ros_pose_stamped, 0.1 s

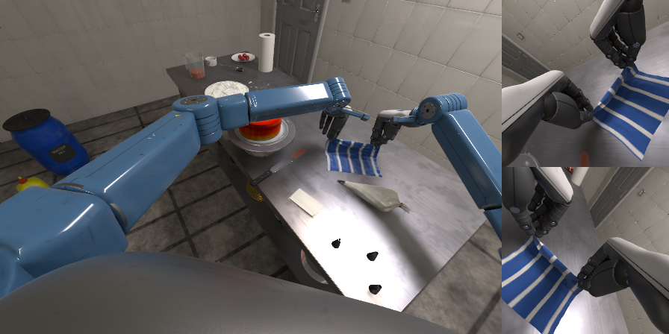R 893 -357 85, 2 0 -100, 97 25 2, 0, tips 21 57 177, 30 74 179, 6 72 178, -18 70 173, -39 73 155. L 888 -173 89, 2 0 -100, -92 39 -2, 0, tips 22 -58 177, 30 -75 179, 6 -70 178, -18 -70 173, -39 -73 155. Camera 138 16 653, 64 16 -75, 23 -97 0
right_pose: {position: {x: 0.8927, y: -0.3568, z: 0.0852}, orientation: {x: 0.611, y: 0.791, z: 0.004, w: 0.009}}
right_gripper: {position: 0.0000}
right_thumb: {thumb_x: 0.0209, thumb_y: 0.0569, thumb_z: 0.1768}
right_index: {index_x: 0.0299, index_y: 0.0736, index_z: 0.1789}
right_middle: {middle_x: 0.0060, middle_y: 0.0721, middle_z: 0.1781}
right_ring: {ring_x: -0.0178, ring_y: 0.0701, ring_z: 0.1727}
right_little: {little_x: -0.0393, little_y: 0.0727, little_z: 0.1554}
left_pose: {position: {x: 0.8885, y: -0.1731, z: 0.0892}, orientation: {x: -0.552, y: 0.834, z: -0.007, w: 0.009}}
left_gripper: {position: 0.0000}
left_thumb: {thumb_x: 0.0217, thumb_y: -0.0576, thumb_z: 0.1770}
left_index: {index_x: 0.0304, index_y: -0.0753, index_z: 0.1789}
left_middle: {middle_x: 0.0056, middle_y: -0.0702, middle_z: 0.1783}
left_ring: {ring_x: -0.0180, ring_y: -0.0699, ring_z: 0.1726}
left_little: {little_x: -0.0394, little_y: -0.0731, little_z: 0.1550}

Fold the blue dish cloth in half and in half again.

right_pose: {position: {x: 0.8701, y: -0.3603, z: 0.0818}, orientation: {x: 0.601, y: 0.799, z: -0.002, w: 0.003}}
right_thumb: {thumb_x: 0.0240, thumb_y: 0.0839, thumb_z: 0.1663}
right_index: {index_x: 0.0282, index_y: 0.0565, index_z: 0.1720}
right_middle: {middle_x: 0.0065, middle_y: 0.0652, middle_z: 0.1749}
right_ring: {ring_x: -0.0178, ring_y: 0.0709, ring_z: 0.1727}
left_pose: {position: {x: 0.8618, y: -0.1764, z: 0.0919}, orientation: {x: -0.563, y: 0.827, z: 0.001, w: 0.002}}
left_thumb: {thumb_x: 0.0246, thumb_y: -0.0848, thumb_z: 0.1658}
left_index: {index_x: 0.0285, index_y: -0.0586, index_z: 0.1722}
left_middle: {middle_x: 0.0064, middle_y: -0.0628, middle_z: 0.1743}
left_ring: {ring_x: -0.0180, ring_y: -0.0706, ring_z: 0.1725}
left_little: {little_x: -0.0393, little_y: -0.0737, little_z: 0.1550}
